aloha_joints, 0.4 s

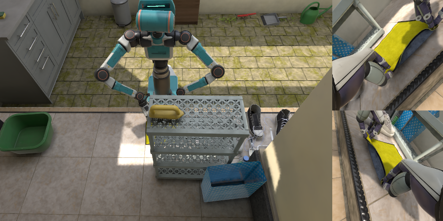R joints 83 40 -126 110 -1 -36 86, 452 -72 28, 3 3 -100, 75 66 4, 0, tips 15 43 119, 21 56 121, 4 57 121, -13 52 119, -27 54 107. L joints 56 51 -96 116 -3 -56 85, 445 130 29, 5 -2 -100, -97 22 -5, 0, tips 17 -44 119, 21 -60 122, 4 -58 122, -12 -55 120, -28 -56 107. Torso joints 182. Camera 1452 116 1580, -57 -3 -82, -2 100 -3
[0.979, 0.889, -1.674, 2.021, -0.047, -0.985, 1.491, 0.00, 0.017, -0.044, 0.119, 0.021, -0.060, 0.122, 0.004, -0.058, 0.122, -0.012, -0.055, 0.120, -0.028, -0.056, 0.107, 1.453, 0.705, -2.198, 1.919, -0.025, -0.630, 1.503, 0.00, 0.015, 0.043, 0.119, 0.021, 0.056, 0.121, 0.004, 0.057, 0.121, -0.013, 0.052, 0.119, -0.027, 0.054, 0.107, 0.182]

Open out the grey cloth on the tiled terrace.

[0.979, 0.890, -1.674, 2.021, -0.047, -0.985, 1.491, 0.44, 0.015, -0.019, 0.122, 0.021, -0.076, 0.123, 0.004, -0.076, 0.123, -0.012, -0.074, 0.120, -0.028, -0.075, 0.108, 1.454, 0.705, -2.198, 1.919, -0.024, -0.630, 1.503, 0.46, 0.015, 0.018, 0.122, 0.021, 0.078, 0.124, 0.004, 0.076, 0.123, -0.013, 0.078, 0.120, -0.028, 0.075, 0.108, 0.182]
